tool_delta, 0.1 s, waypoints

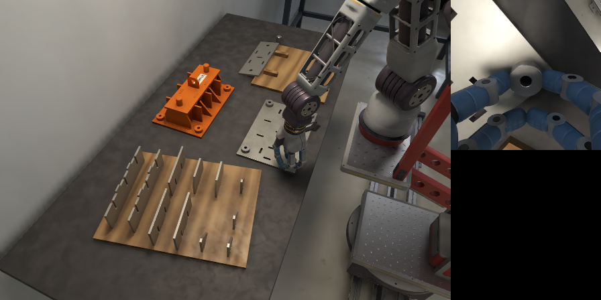R 189 802 651, 0 100 0, 45 0 -89, 23, tips 19 -19 147, 18 20 147, -18 7 142, -18 -7 142. Base. Camera 840, 0 75 66, 100 0 0

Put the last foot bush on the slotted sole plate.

R498500505499500501486t500512496i501485495m500499500r500502499 B500500500
